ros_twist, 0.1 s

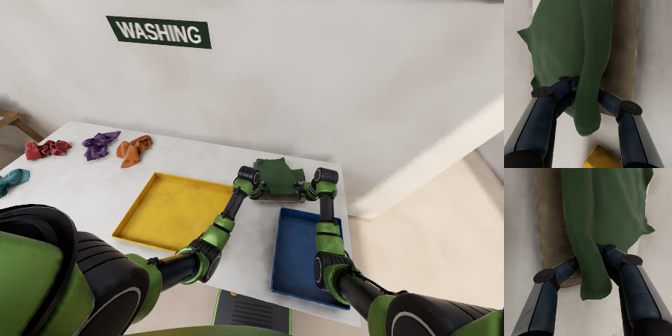R 618 -161 64, 51 39 -77, 77 18 61, 3, tips 0 -8 144, 12 11 148, -12 13 148. L 595 22 65, 58 -27 -77, -80 1 -60, 2, tips 0 7 144, 12 -13 147, -12 -13 147. Base. Head 8 52. Camera 109 10 870, 61 9 -79, 14 -99 0

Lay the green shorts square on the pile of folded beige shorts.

right_twist: {linear: {x: -0.028, y: -0.003, z: -0.020}, angular: {x: -0.09, y: 0.01, z: 0.03}}
right_gripper: {position: 0.000}
right_thumb: {thumb_x: 0.000, thumb_y: 0.000, thumb_z: 0.000}
right_index: {index_x: 0.000, index_y: 0.000, index_z: 0.000}
right_middle: {middle_x: 0.000, middle_y: 0.000, middle_z: 0.000}
left_twist: {linear: {x: -0.027, y: -0.005, z: -0.018}, angular: {x: 0.04, y: 0.03, z: -0.04}}
left_gripper: {position: 0.000}
left_thumb: {thumb_x: 0.000, thumb_y: 0.000, thumb_z: 0.000}
left_index: {index_x: 0.000, index_y: 0.000, index_z: 0.000}
left_middle: {middle_x: 0.000, middle_y: 0.000, middle_z: 0.000}
cmd_vel: {linear: {x: 0.000, y: 0.000}, angular: {z: 0.00}}
head: {pan: 0.00, tilt: 0.00}
